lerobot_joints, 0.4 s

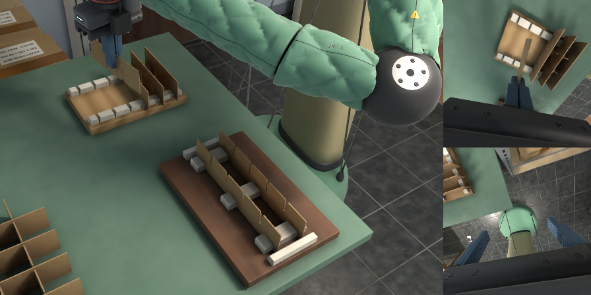R joints 62 42 -80 144 -110 102 -81, 420 -82 239, 0 0 -100, 0 -100 0, 110. L joints 40 45 -52 118 59 -102 -17, 643 208 149, 0 0 -100, -96 -26 0, 1. Torso joints 813. Camera 887 974 696, -39 -60 -70, -87 50 6
{"right_j1.pos": 61.5, "right_j2.pos": 41.6, "right_j3.pos": -79.8, "right_j4.pos": 144.2, "right_j5.pos": -110.3, "right_j6.pos": 101.5, "right_j7.pos": -81.3, "right_grip.pos": 100, "left_j1.pos": 40.0, "left_j2.pos": 45.4, "left_j3.pos": -52.3, "left_j4.pos": 118.3, "left_j5.pos": 59.5, "left_j6.pos": -102.3, "left_j7.pos": -16.9, "left_grip.pos": 1, "t1.pos": 813.2}

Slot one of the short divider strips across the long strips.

{"right_j1.pos": 61.5, "right_j2.pos": 41.6, "right_j3.pos": -79.8, "right_j4.pos": 144.2, "right_j5.pos": -110.3, "right_j6.pos": 101.5, "right_j7.pos": -81.4, "right_grip.pos": 100, "left_j1.pos": 34.7, "left_j2.pos": 53.1, "left_j3.pos": -47.0, "left_j4.pos": 120.7, "left_j5.pos": 61.1, "left_j6.pos": -99.9, "left_j7.pos": -6.4, "left_grip.pos": 0, "t1.pos": 813.4}
